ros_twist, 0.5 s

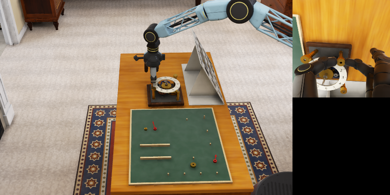R 918 -210 90, 1 0 -100, 26 -96 0, 19, tips 0 -23 158, 30 95 176, 0 19 160, -30 95 176. Camera 600 1388 1205, 17 -78 -61, -98 -21 -1

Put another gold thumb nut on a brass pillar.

twist: {linear: {x: 0.000, y: 0.001, z: 0.000}, angular: {x: 0.02, y: -0.01, z: -1.17}}
gripper: {position: 0.004}
thumb: {thumb_x: 0.000, thumb_y: 0.000, thumb_z: 0.000}
index: {index_x: 0.000, index_y: 0.000, index_z: 0.000}
middle: {middle_x: 0.000, middle_y: 0.000, middle_z: 0.000}
ring: {ring_x: 0.000, ring_y: 0.000, ring_z: 0.000}
